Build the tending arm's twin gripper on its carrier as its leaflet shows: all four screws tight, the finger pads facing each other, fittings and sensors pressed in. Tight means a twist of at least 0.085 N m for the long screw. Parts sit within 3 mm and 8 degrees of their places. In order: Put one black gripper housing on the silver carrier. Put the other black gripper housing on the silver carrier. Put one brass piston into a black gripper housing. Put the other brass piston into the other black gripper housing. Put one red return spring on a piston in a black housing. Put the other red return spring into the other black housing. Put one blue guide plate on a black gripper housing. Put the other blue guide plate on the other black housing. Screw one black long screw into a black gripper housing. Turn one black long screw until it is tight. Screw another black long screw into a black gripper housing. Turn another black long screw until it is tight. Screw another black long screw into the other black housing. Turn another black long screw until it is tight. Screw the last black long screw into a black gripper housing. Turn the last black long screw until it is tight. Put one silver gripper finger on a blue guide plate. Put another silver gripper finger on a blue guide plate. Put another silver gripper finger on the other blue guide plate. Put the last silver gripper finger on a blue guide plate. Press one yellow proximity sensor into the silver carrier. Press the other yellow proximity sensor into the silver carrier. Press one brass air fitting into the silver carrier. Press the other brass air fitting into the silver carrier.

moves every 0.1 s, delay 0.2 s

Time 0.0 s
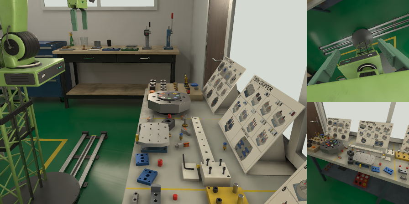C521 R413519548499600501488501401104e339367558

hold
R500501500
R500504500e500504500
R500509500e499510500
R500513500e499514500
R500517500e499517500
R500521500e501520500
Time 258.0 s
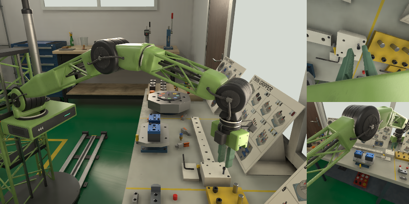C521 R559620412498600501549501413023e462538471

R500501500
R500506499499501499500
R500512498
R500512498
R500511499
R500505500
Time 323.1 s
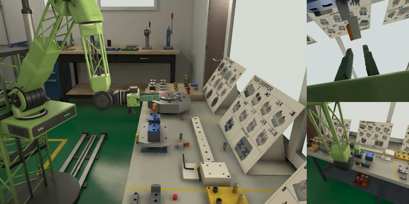C521 R511585491599495512489506599027e423475499

R507499504490471491500
R506501503489469490500
R505503503488468490500
R504504502487467490500
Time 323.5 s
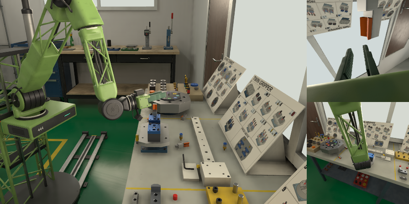C521 R516584492581487558447527580027e425484486

R503505501486467489500
R503507500486468490500
R503509499486468490500
R502509498485468490500
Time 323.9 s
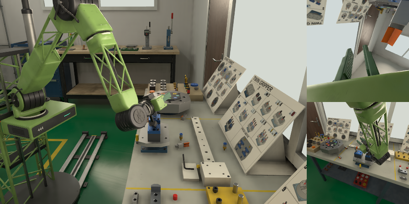C521 R517586493547493588424548544027e433495478

R503511496485469491500
R502511495484469491500
R503513494484469492500
R503514493483469492500
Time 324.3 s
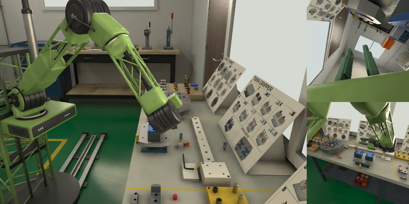C521 R519590491501512599423564493027e444506478

R503515491482469493500
R504515489482470493500
R505515488482470494500
R506516487480470495500
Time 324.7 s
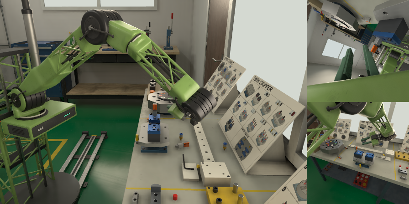C521 R521597487457543579450561439027e455515485

R508517486479470495500
R509518484479470496500
R510520483477471497500
R512521483476472497500
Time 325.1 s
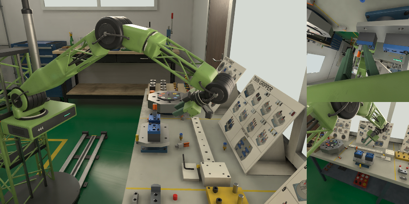C521 R524605480433565536487538408027e464520496

R513521483475473498500
R515528484478477499500
R514536488485485499500
R511539492492492499500
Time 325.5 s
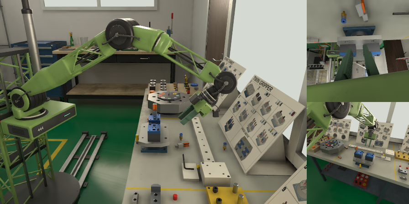C521 R530616473430571489522506403027e471522510

R506536496497496500500
R502525499
R500513500
hold
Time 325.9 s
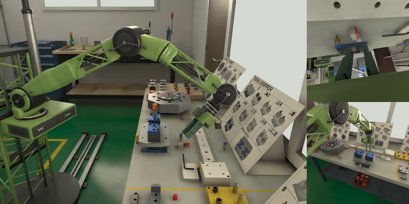C521 R533628471431570482527502404027e476531511

hold
hold
R500500500500500500505
hold
hold
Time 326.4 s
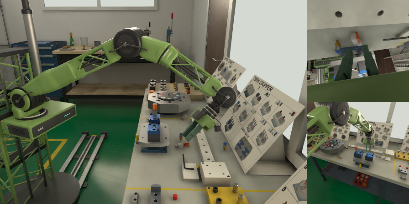C521 R533629471431570482527502404028e476531511

hold
R499503500
R499508500
R499513500
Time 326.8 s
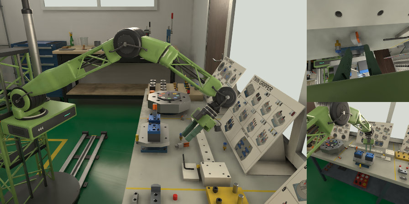C521 R532630471431570482527502404032e476531511

R499515500499501500503
R499513500499501500503
R500510500500500500496
R500506500
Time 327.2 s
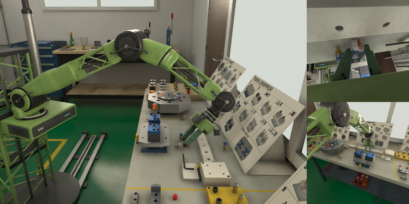C521 R532636471431570482526501404034e477534511

hold
hold
hold
hold
R500500500500500500481
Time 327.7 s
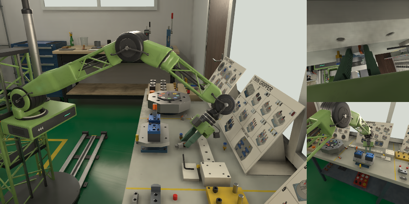C521 R532637471431570482527501404029e478534511

hold
hold
hold
hold
hold
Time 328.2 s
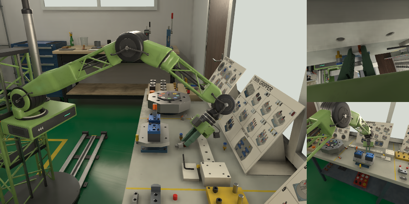C521 R532637471431570482527501404018e478534511

hold
hold
R500495500499501499500
R500485500497503499500
R499473500494507498500
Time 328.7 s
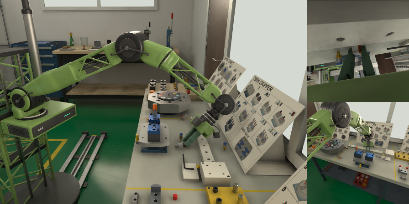C521 R532636471431570482526501403018e477534511

R497464501489514497500
R494459502484519496500
R491459503481523495500
R490464503479525495500
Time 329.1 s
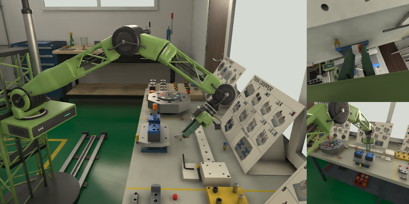C521 R531622471431571484507484402018e473525512

R488469503478526495500
R488475503477527495500
R487479504477527496500
R488483504477527496500
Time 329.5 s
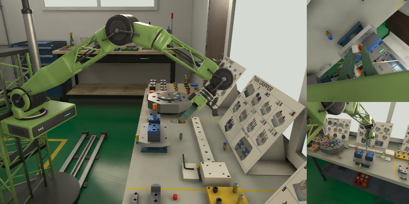C521 R526608472431571487467453418018e467515512

R487487504477527496500
R485488504477527496500
R485489504477527496500
R486490504477527497500
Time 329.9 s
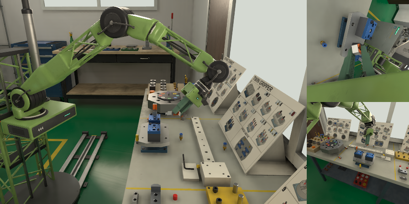C521 R520601473431572490437434459018e462508513

R486492503477527497500
R486494503477527497500
R485495504477527498500
R485496504476527498500
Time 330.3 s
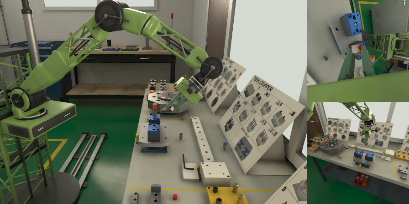C521 R512596474431572493428433519018e457502513

R486499504476527498500
R488499504477527498500
R488499504477527499500
R488500504477527499500
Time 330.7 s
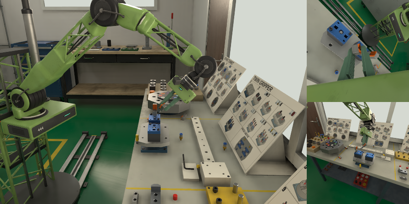C521 R505595476430572496445450567018e453497513

R488502503476527500500
R489503502477526500500
R491505503479524500500
R493504503482521500500
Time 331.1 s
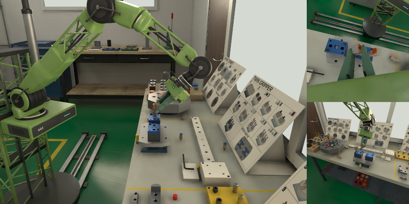C521 R499596478430571499479480596018e451495512

R496504502485517500500
R498502501490512500500
R499501500
R500500500499501500500
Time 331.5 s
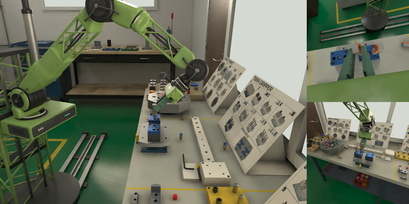C521 R498597479430571501501499600018e450494512

hold
hold
R500501500
R500502500
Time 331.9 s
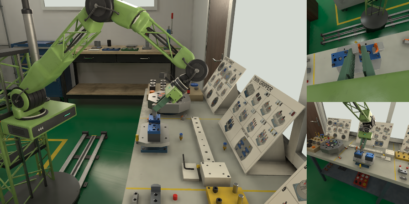C521 R498597479430571501501500600018e450494512

R500503501
R500505501
R500506500
R501506500
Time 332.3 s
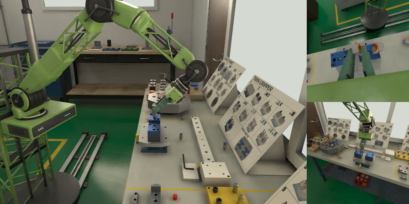C521 R498599479430571501501500600018e451495512

R500506500
R500508500
R500506500
R500504500
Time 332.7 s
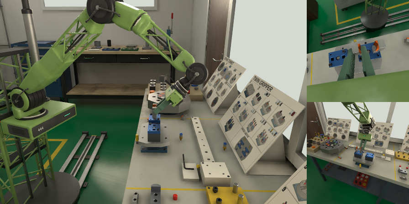C521 R498601479430571501501500600018e452496511

hold
hold
R500500500
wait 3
R500500500500500500515
R500500500500500500509
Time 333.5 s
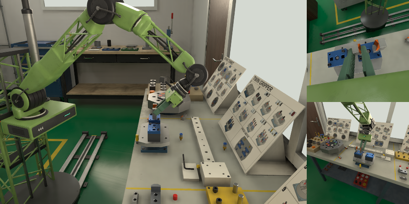C521 R498602479430571501501500600018e452496511

hold
hold
hold
hold
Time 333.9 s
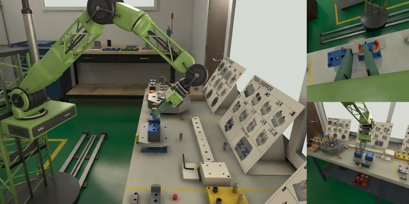C521 R498602479430571501501500600027e452496511

R500497500
R500486499
R499474501
R497465508502499499500
R497466517508498497500
R497481523520495494500
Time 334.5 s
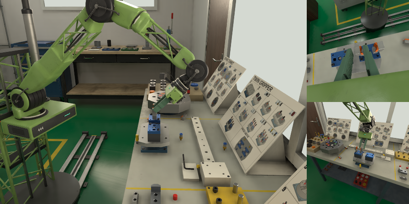C521 R497592481430571502501498600027e448491513

R497496525529491490500
R498503526532490487500
R498502528532491485500
R500505527531492482500
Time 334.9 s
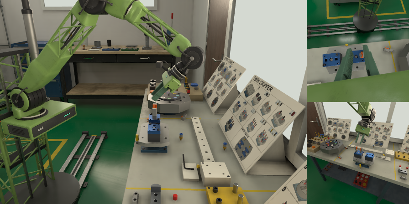C521 R496588489438576518489468594027e441485513

R500506526529492479500
R500506526527493476500
R501507527525494474500
R501508528523495472500
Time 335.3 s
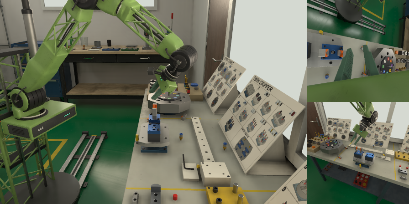C521 R496590501455577546463438569027e434480510

R502510528519497470500
R502513528515498468500
R502515528511499468500
R501517527505500470500
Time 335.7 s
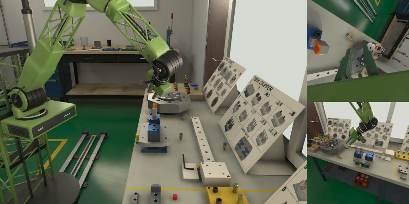C521 R497596515488572569428446544027e427474510

R501520525501501471500
R500524524497501474500
R500531522493501478500
R500535522491501481500
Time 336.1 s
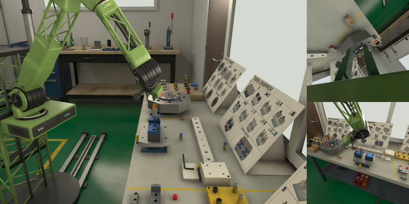C521 R498603525515568572413475542027e422470513

R498539519493501488500
R497543515496501495500
R499539509
R499529504
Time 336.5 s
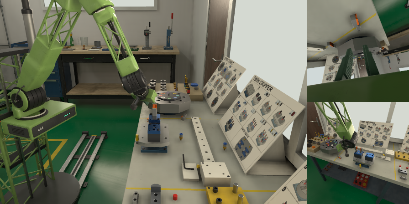C521 R498619534532570564410500544027e428474515

R500516500
R500506500500500500500
hold
hold
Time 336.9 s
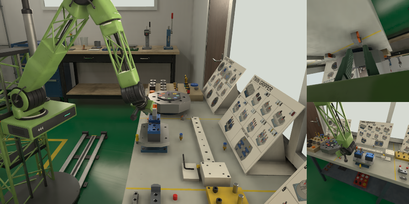C521 R498630536532570563410501544027e434479514

R500500500500500500505
hold
hold
R500500500500500500497
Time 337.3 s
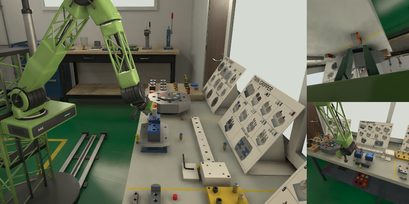C521 R498630536532570563410501544032e434478514

R500501500
R500506500
R499511500
R499513500
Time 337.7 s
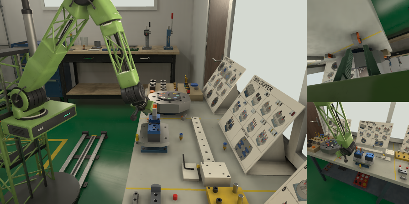C521 R498630536532570563410502544029e435479514

R499512500
R500510499
R500507499
hold
